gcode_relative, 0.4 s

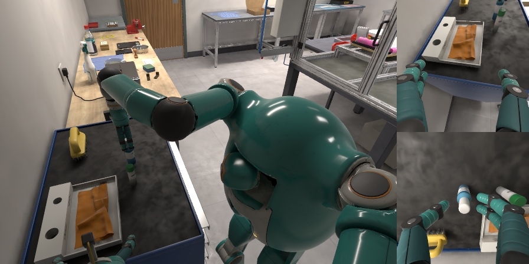R 352 -373 101, -1 0 -100, 20 98 0, 50, tips 0 -34 145, 12 33 147, -12 33 147. L 530 -24 105, 1 -80 -61, -99 7 -11, 126, tips 0 75 145, 12 -74 146, -12 -74 147. Base. Camera 472 309 619, -42 -69 -60, -85 53 -1

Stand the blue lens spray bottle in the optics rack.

T1 G91 G1 X-0.5 Y0.1 Z-20.9 A0.0 B0.0 C0.0 S47.9
T1 M100 (middle) 0.0 -1.3 0.2
